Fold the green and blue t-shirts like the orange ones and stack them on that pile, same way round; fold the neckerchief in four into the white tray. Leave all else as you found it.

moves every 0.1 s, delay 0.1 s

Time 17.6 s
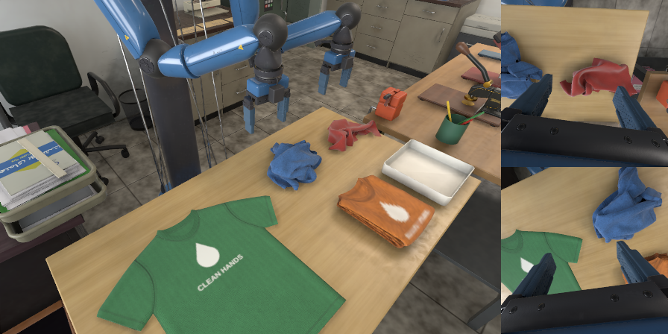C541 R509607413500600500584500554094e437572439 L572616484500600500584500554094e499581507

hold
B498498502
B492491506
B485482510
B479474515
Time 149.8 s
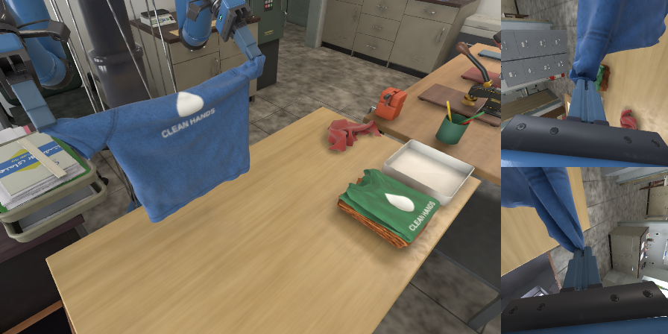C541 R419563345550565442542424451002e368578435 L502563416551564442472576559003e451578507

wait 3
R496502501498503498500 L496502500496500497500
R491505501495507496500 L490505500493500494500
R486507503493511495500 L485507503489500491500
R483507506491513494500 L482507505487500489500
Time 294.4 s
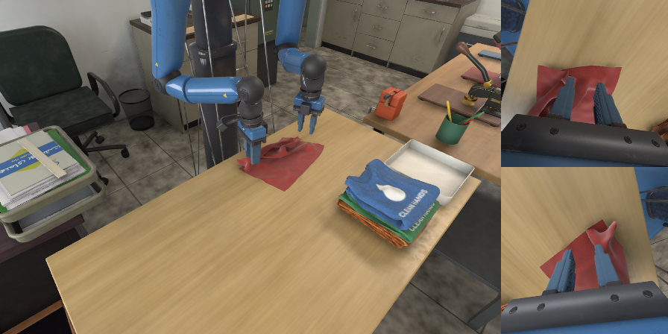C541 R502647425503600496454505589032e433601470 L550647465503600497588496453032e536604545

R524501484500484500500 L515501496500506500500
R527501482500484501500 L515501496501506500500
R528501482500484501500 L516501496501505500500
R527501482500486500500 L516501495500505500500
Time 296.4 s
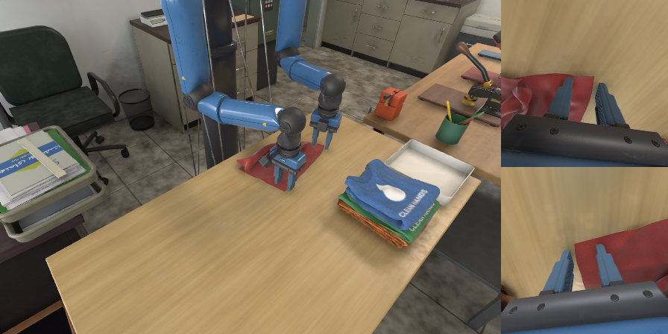C541 R526660409500600500424500566037e459606453 L564660460500600500589500455037e536605534

R500503500 L499504500
R500502500500499500507
hold
R500502500500500500500
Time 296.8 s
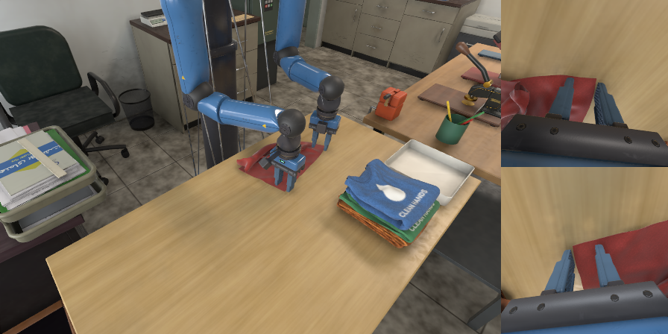C541 R526661410500600500424500565034e459606453 L563661460500600500589499455034e535605534

hold
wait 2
R499502500500500500490 L500501501500500500490
R499502501500500500490 L499501501500500500490
R498502502500500500490 L498501501500500500490
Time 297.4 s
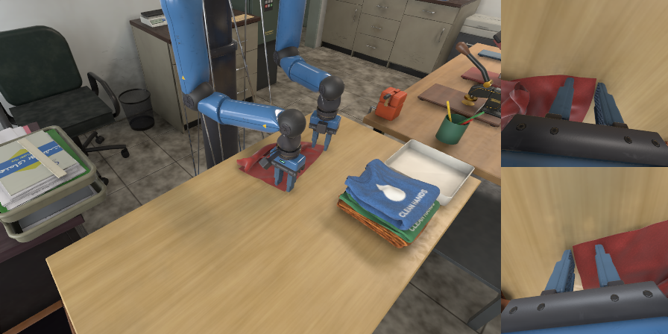C541 R526661410500600500425500566034e459606453 L563661460500600500589500455034e535605534

R498501502500500499490 L497501502
R498501502500500499490 L497501502
R498502501500500500492 L498501501500500500490
R498502502 L498501501500500500490
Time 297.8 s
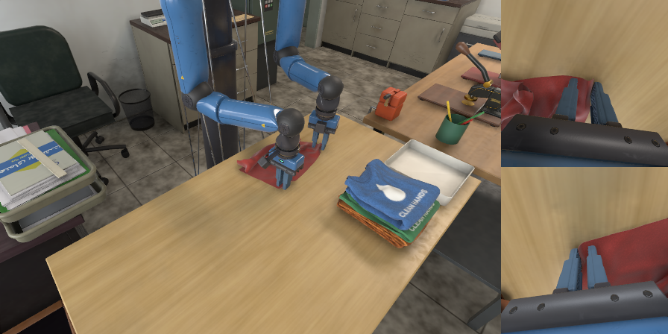C541 R525661410500600500425500566007e458606454 L562661460500600500589500455017e535605535

R497502502500500500495 L498501501500501500493
R497502502 L497501501500501500493
R497502502 L497501501
hold
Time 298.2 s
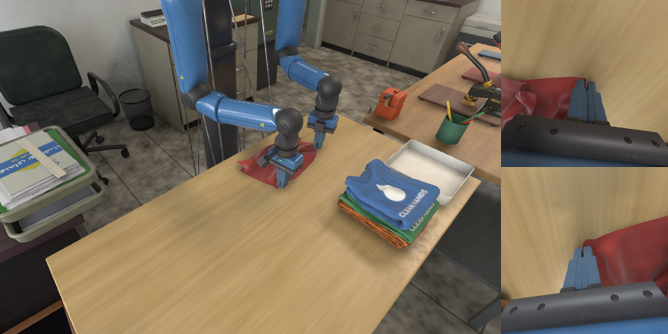C541 R524661411500600500425500566002e457606454 L562661461500600500589500455004e535605536

hold
hold
R499499501 L500498501
R499493501e499491501 L500492501e500491500
R499484500e499482500 L500483500500500500495e500482499
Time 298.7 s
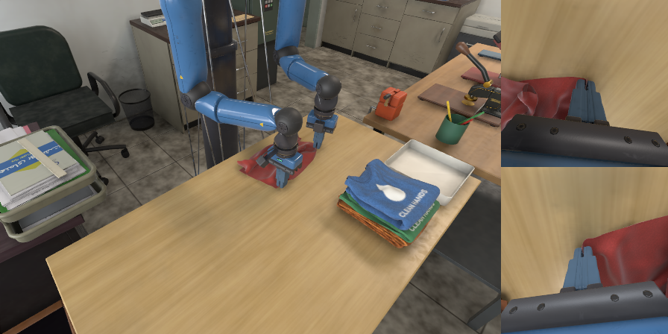C541 R524661411500600500425500566002e457606455 L561661461500600500589500454003e535605537

R500477500e500478500 L500477499e500478499
R500476501e500479500 L499476500e500479499
R500478500e500480500 L500478500e500480500
R500485500e500480500 L500485500e500480500
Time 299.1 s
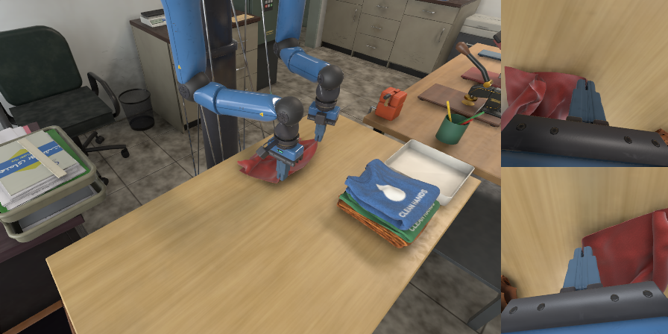C541 R524652411500600500425500566002e457597455 L561652461500600500589500454002e535596536

R500493500 L500494500
R500499500
hold
hold
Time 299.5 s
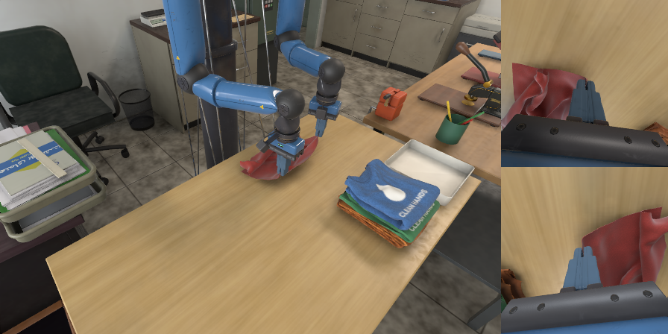C541 R524648411500600500425500566002e457592455 L561648461500600500589500454002e535591537

hold
R500489498498499498500 L500489498499501498500
R501477495497499496500 L501478495498503495500
R501469492495498494500 L501470493497505493500
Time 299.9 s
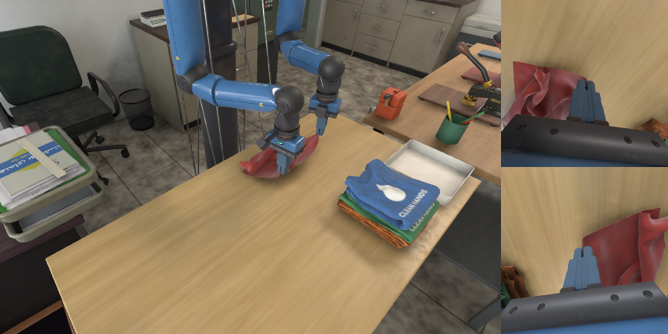C541 R524645411502600498424503565002e456592455 L561645460502600499588497453002e535591537

R502464490494498493500 L501464491496506492500
R503461489494498493500 L503461489495506492500
R504461487494498492500 L504462488495506492500
R505461485493498492500 L505462485494505491500
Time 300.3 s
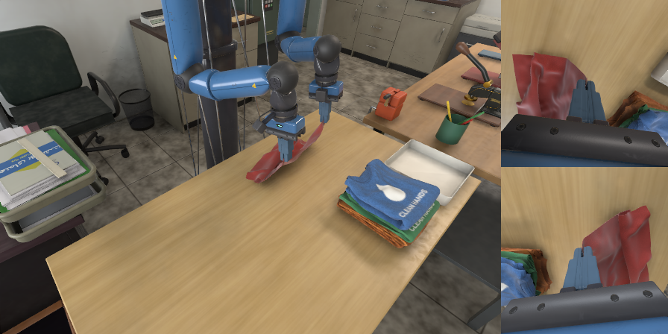C541 R525627405515598489423519561002e454592457 L562627455515598490582482445002e537592536

R506462483493498491500 L506462483494503491500
R507462482493499491500 L507462482494502491500
R508462482493499491500 L508462482493502490500
R509462484493499491500 L510462484493502490500
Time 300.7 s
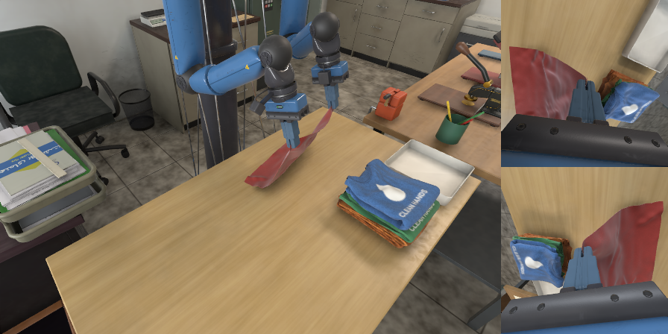C541 R528611399527594480425533557002e456592455 L565612448527594481577467445002e538592531

R510462487493499491500 L511462487493501490500
R511463490493499491500 L511463490493500491500
R511466492493500491500 L510466492494500492500
R509473494495500493500 L508473494495500493500
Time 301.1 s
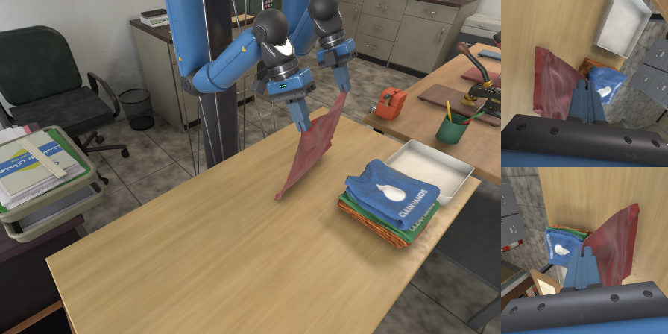C541 R532595393540587471430549552002e460592452 L570595443539587470570451448002e539592524

R507480496496500495500 L506480496496500495500
R504489498 L504489498498500497500
R501497500
hold
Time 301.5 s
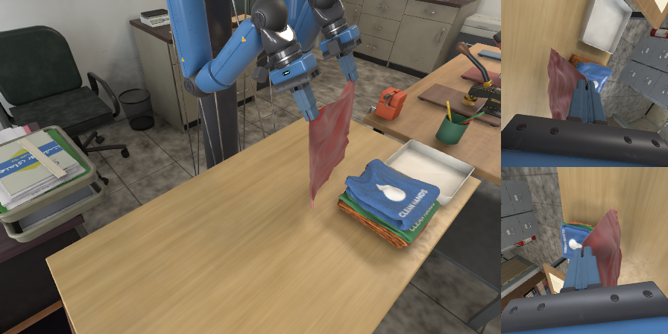C541 R535588391545583466433556550002e463592450 L572588441545583467567444450002e540592520

hold
hold
hold
hold
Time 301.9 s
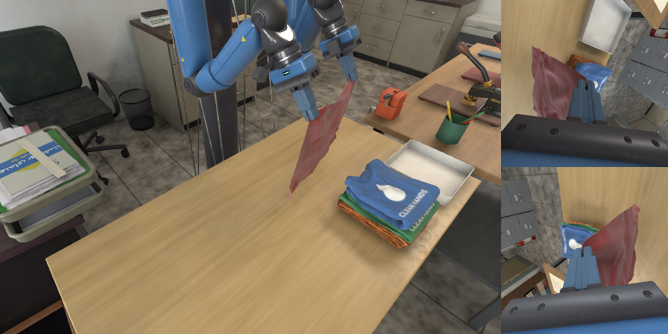C541 R535588392545583467433556550002e463592450 L572588441545583467567444451002e540592520

hold
hold
hold
hold
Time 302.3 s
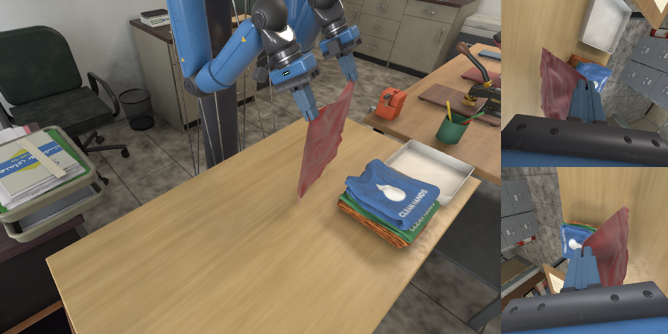C541 R535588392545583467433556550002e463592450 L572588441545583467567444450002e540592520

hold
R494505504501500501500 L494505504501500501500
R487511509502500502500 L487512509502500502500
R482517514502500503500 L482517514502500503500
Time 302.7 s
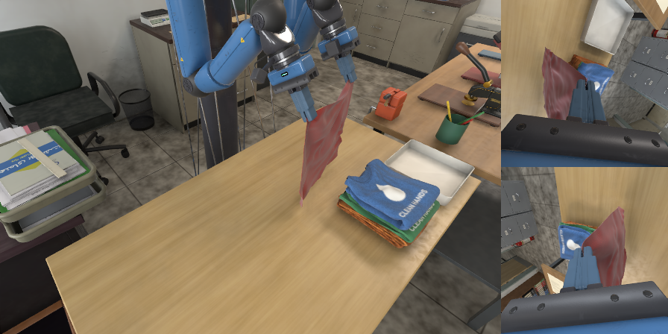C541 R533590393544584468433554550002e462592451 L570590442544584468567446450002e539592521

R478520517502500504500 L478519517503500504500
R477521518503500504500 L477521518503501505500
R477522517504500504500 L477522517503500505500
R478523516504500505500 L478523516504500505500
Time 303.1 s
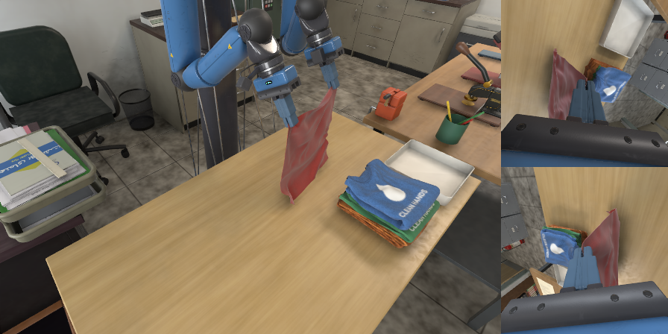C541 R523599400539587471430548552002e452592459 L561599450539588471570452448002e539592532

R478523515503500505500 L478524516504500505500
R479524515504500505500 L479524516504500505500
R479525516504500505500 L479524515504500506500
R479525516504500506500 L479525515504500506500
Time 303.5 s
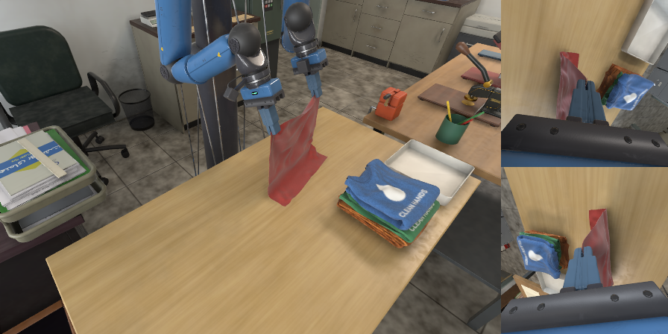C541 R514609407532592477427540555002e442590468 L551610457532592477574460445002e541591541

R479525516504500506500 L479525515504501506500
R480525515504500505500 L480525516504501506500
R479525515504500505500 L480525515504500506500
R480523515504500506500 L480523514504500506500
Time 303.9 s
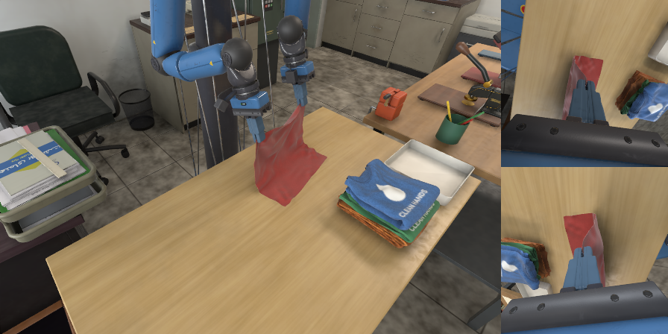C541 R505621414525595482424530557002e434587475 L542621464524595482576470443002e544589548

R482520513504500505500 L482520513503500505500
R486516510503500504500 L486516511503500504500
R490512508502500503500 L489512508502500503500
R494506505 L494506504501500502500
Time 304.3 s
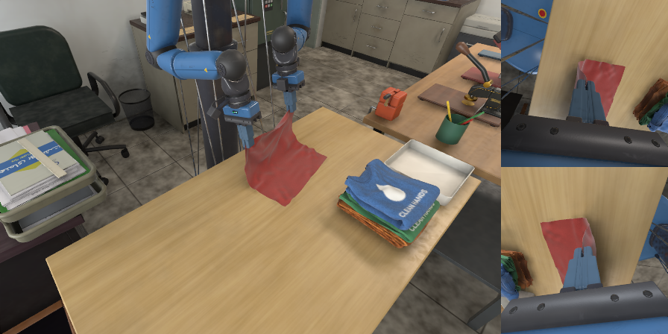C541 R497629419518598487422522558002e429584480 L535629469518598487578478442002e547588551

hold
L500500500
hold
hold
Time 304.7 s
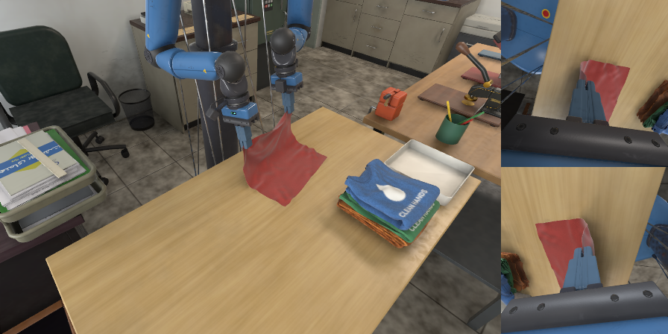C541 R496630420517598488422521558002e428583481 L534630470517598488578479441002e548588552

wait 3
R501500499 L501500499
R506501494501500501500 L506501494501500501500
R511503489502500503500 L512502489502500503500
R516505484503500504500 L517505485503500503500
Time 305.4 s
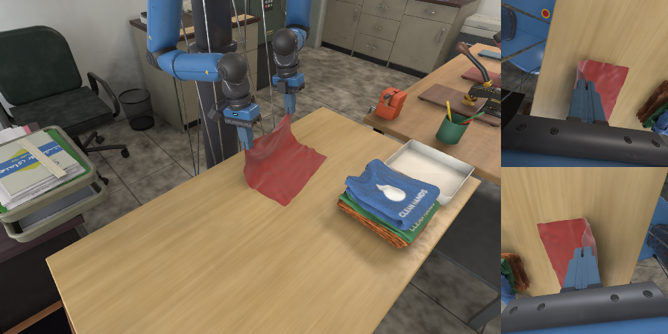C541 R498630418516598489421520559002e430584480 L536631468516598488579481441002e547588551

R519508480503500504500 L520507482503500503500
R519510479503500504500 L520510481503500504500
R519512480503500505500 L520512481503500504500
R518514481503500505500 L519514483503500504500
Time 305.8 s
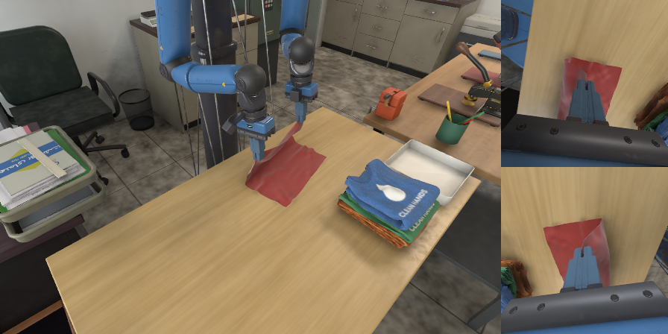C541 R506634410510599493420512559002e442590469 L544635460509599493579489440002e540590544

R517516482503500504500 L518517484503500504500
R515518484503500504500 L517518485503500505500
R514519486504500505500 L516519487504500506500
R514520487504500506500 L515520488504500505500
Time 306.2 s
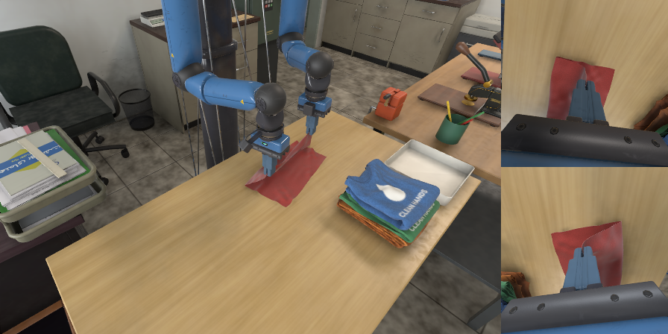C541 R514643401502600500420501560002e456592456 L553644453500600500580500440002e538592531

R513521488504500506500 L513521489504500505500
R512520490504500506500 L511520491504500506500
R510519491504500505500 L511519492504500505500
R508518493504500505500 L509518493504500505500
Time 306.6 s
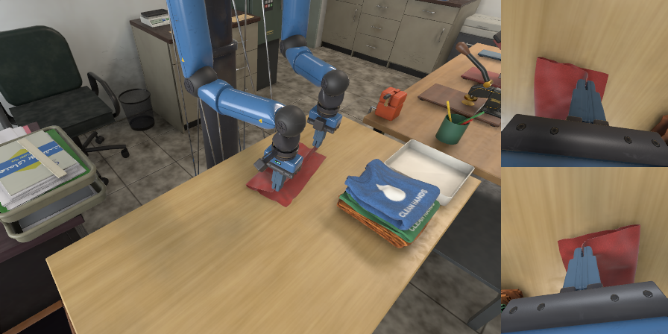C541 R519651397493600505420491560002e463592449 L558652448493600505580509440002e539592523

R506516495503500504500 L506516494504500504500
R505512496502500503500 L505512496502500503500
R503508498502500503500 L503508498501500502500
R502503499 L501504500501500501500
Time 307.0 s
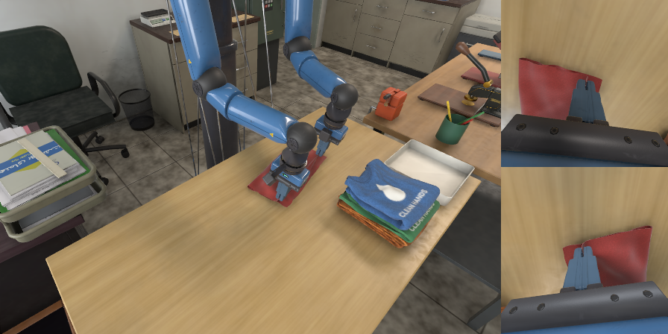C541 R522658395487599510421484559002e470591443 L561658446487599510579516441002e542592516

hold
hold
R502500499
R505500497500500500514 L500500500500500500514
